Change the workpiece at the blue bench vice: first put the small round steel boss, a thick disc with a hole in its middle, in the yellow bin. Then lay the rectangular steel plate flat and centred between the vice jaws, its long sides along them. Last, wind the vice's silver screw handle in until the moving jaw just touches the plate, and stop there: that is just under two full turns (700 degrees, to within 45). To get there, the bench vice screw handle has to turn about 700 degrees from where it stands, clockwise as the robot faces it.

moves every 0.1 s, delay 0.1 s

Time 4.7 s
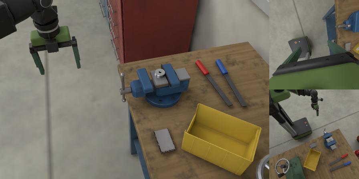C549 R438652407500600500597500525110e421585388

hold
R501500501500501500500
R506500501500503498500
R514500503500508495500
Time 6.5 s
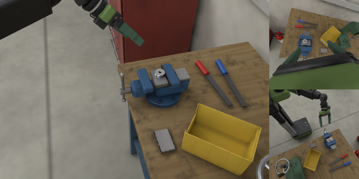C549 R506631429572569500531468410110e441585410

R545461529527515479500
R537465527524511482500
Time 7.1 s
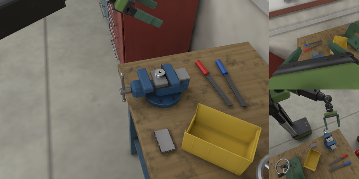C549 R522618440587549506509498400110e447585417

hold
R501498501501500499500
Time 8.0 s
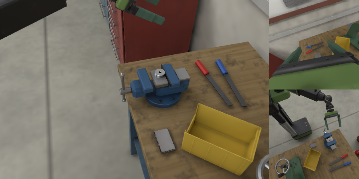C549 R523617441588547507508500400110e447586417

R500524501e500524501
R500529501e501527501
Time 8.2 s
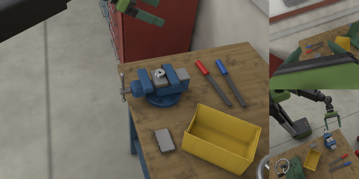C549 R523620441588547507508500400110e447589417

R500535501e502529501
R500536500e502530501
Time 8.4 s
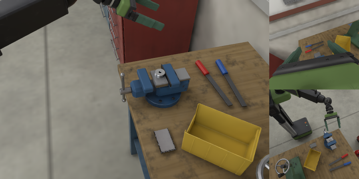C549 R523625441588547507508500400110e447594417

R500536500e502530500
R500534500e501530500
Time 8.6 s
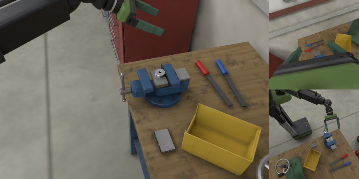C549 R523630441587548507508500400110e448599417

R500534500e501530500
R500533500e500530500
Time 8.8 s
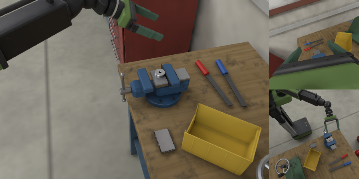C549 R523635441587548507508500400110e448604417

R500533500e500530500
R500533500e500530500
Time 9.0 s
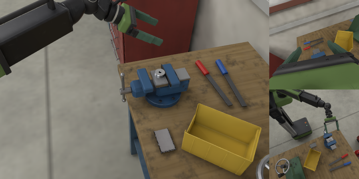C549 R523640441587548507508500400110e448609417

R499532500e500530500
R499532500e500530500
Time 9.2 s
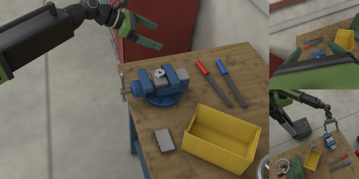C549 R523645441587548507508500400110e448614417

R500534500e500530501
R500533500e501530501
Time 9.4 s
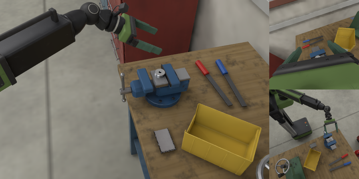C549 R523650441587548507508500400110e448619417

R500533500e501530501
R500532500e500530501
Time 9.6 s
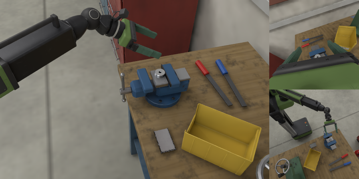C549 R523655441587548507508500400110e448624417

R500532501e500530501
R500533501e500530501
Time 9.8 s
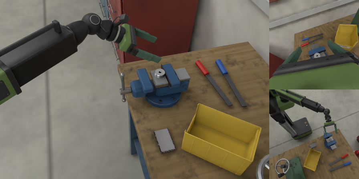C549 R523660441587548507508500400110e448629417

R500534500e501530501
R500533500e500530500
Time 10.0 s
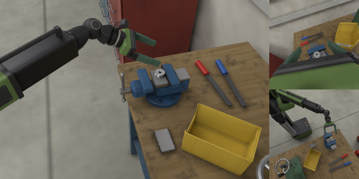C549 R523665441587548507508500400110e448634417

R500531500e500530500
R500528500e499530500
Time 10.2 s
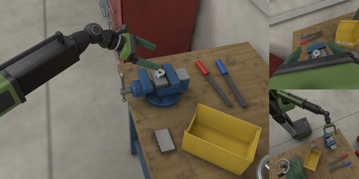C549 R523670441587548507508500400110e448639417

R500523500e498527500
R500517500e498519500
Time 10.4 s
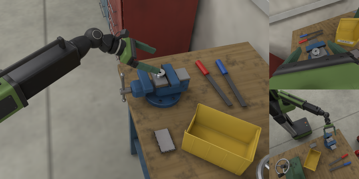C549 R523675441588548507508500400110e447644417

hold
hold
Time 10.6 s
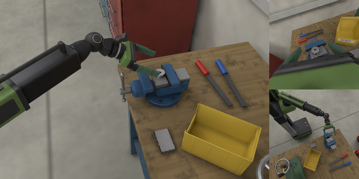C549 R523678441588547507508500400110e447646417

hold
hold
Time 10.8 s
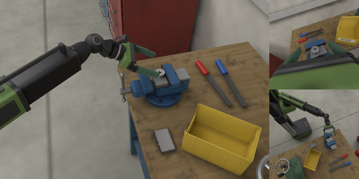C549 R523678441588547507508500400110e447647417

R506509502500500504460
R513517503500500508460
R517523503499500511460
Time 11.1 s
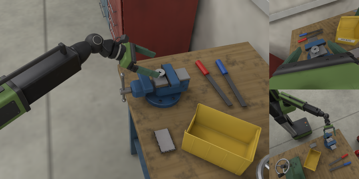C549 R524679441587549507508500400100e450647418

R516525503499500513500
R512524502499500512500
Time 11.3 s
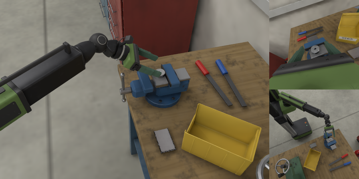C549 R527683442584554507508500400071e455647419

R508520501499500511500
R504516501500500508500
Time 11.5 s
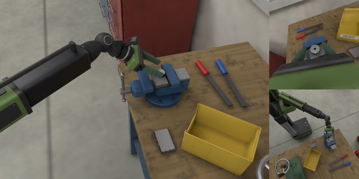C549 R529687442580560507508500400068e458647420

R502512500500500506500
R501507500500500504500
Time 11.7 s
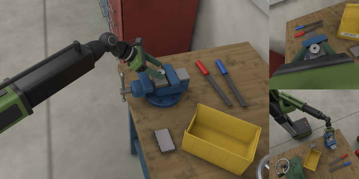C549 R529689442577563506508500400068e460647420

hold
hold
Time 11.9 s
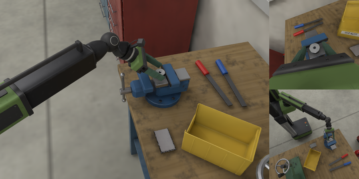C549 R529690442576565506508500400068e461647420

R500501500500500500462
hold
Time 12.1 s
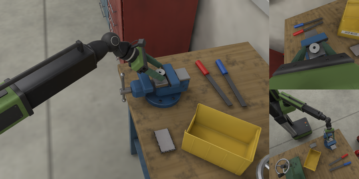C549 R529690442576565506508500400068e461647420

hold
hold
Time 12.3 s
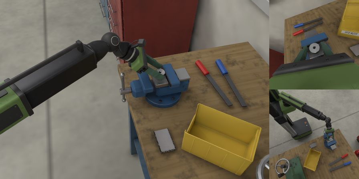C549 R529690442576565506508500400043e461647420

hold
hold
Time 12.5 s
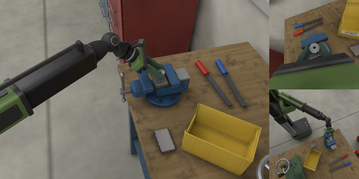C549 R529690442576565506508500400043e461647420

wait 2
R506491503500499495500
R512481505501498490500
R523471507502494484500
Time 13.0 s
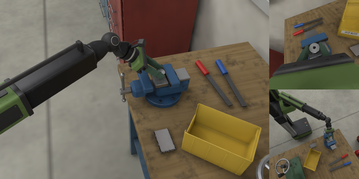C549 R530690442576564506508500400043e461647420

R536464507503489481500
R546466505503484482500
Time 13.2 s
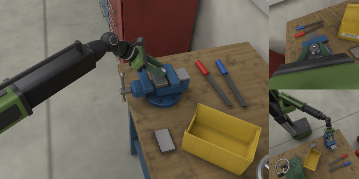C549 R532685443581558509511500401042e462647418

R544471499503481486500
R539478494502478490500
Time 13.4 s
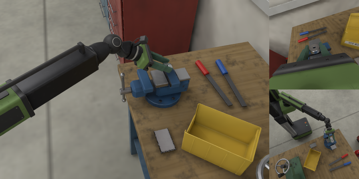C549 R540680444585550517520500402043e466647414

R537485489502476493500
R533491483501475496500
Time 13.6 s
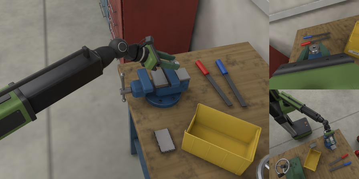C549 R546677443584546528532500405043e472647406

R528494477501475498500
R523497471501475499500
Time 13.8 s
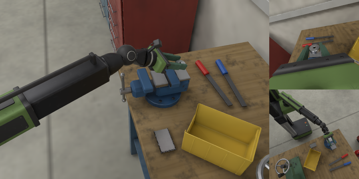C549 R552676441580544540544500410043e479647397

R519498466501475499500
R516499459500475500500
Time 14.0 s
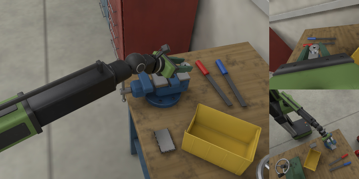C549 R555676436574544550556500417043e486647387

R513500452500476500500
R513501445500477500500
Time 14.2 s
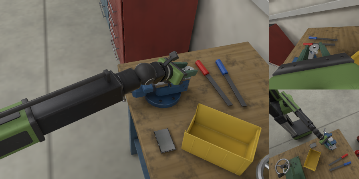C549 R558676430567544559566500425043e493647375

R513501439499479500500
R515502436499483501500
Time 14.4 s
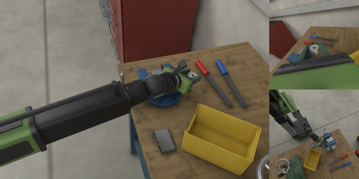C549 R560677421559545567575500434043e499647363

R519504435498488501500
R524508436497493502500
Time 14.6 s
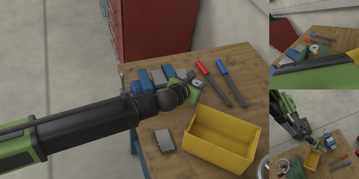C549 R563677411552546572581500441043e506647352

R528512438495496503500
R530522444491499506500
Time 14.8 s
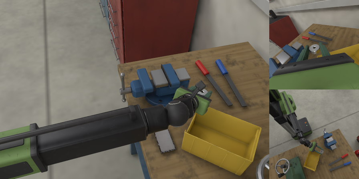C549 R567678401549547573583500445043e512647343

R530532451487500509500
R527539463483500512500
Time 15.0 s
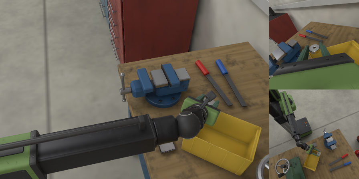C549 R572682391547552571584500445043e518647338

R522542474481500513500
R516542484480500514500
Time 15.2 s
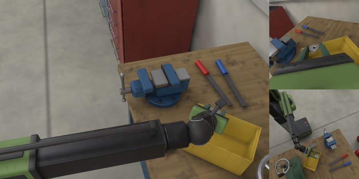C549 R577688386543562566584500446043e525647337

R511539491480501513500
R506534496481501512500
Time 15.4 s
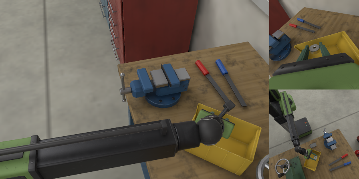C549 R579695383538571559584501446043e531647340

R503527498483501510500
R501520500487500508500
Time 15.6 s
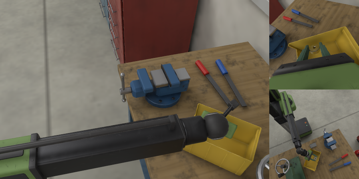C549 R580700383533580551584500445043e534647344

R500514501490500506500
R500509500494500504500
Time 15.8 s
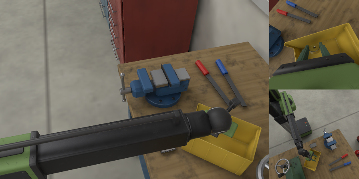C549 R580703383530584545584500445043e537647348

hold
hold
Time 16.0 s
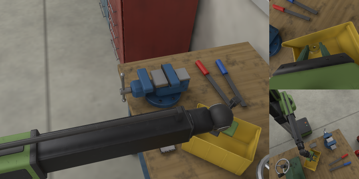C549 R581705383528587542584500445043e538647349

hold
hold
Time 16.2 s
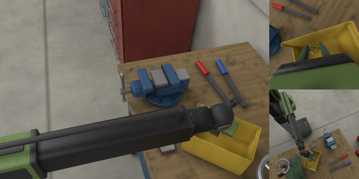C549 R581705383527587541584500445043e538647349

R500502501
R500509501e500509500
R500518500e500518500
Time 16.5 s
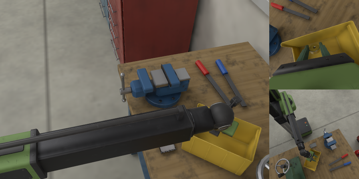C549 R581705383527587541584500445043e538647349

R500526500e501525501
R500531500e501529501
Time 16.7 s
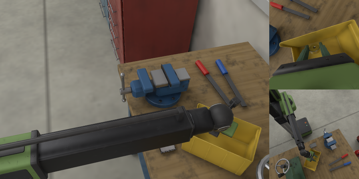C549 R581708383527587541584500445043e538651349

R500529500e500530500
R499523500e500524500
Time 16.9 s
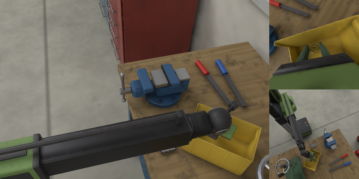C549 R581713383527587541584500445043e538656349

hold
hold
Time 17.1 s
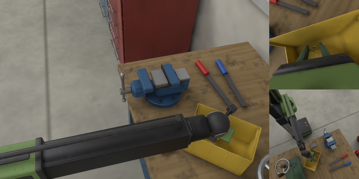C549 R581717383528587542584500445043e538659349

R500503500
hold
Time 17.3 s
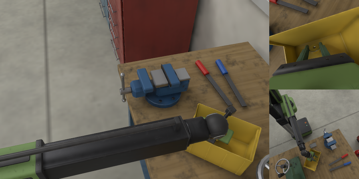C549 R580717383528586542584499445043e537659349

hold
R501503501499500501515
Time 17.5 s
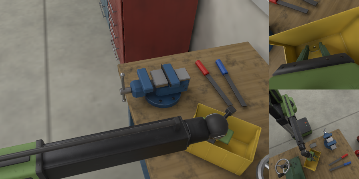C549 R580717383528586542584500445043e537659349

hold
R501502501
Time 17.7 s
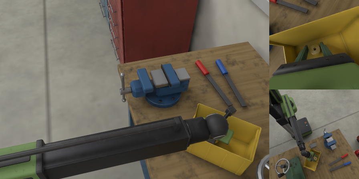C549 R581718383528587542584500445058e538659349

hold
R500498500501500499500
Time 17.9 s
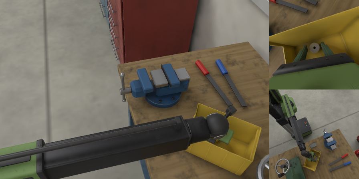C549 R581718383527587541584500445058e538659349

R503492501506500497500
R505484501511500493500
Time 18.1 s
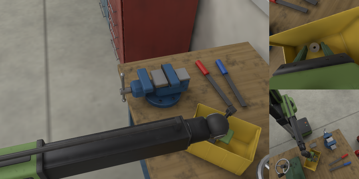C549 R581717383528586543584500445058e537659349

R507474501516500490500
R507467501519500487500
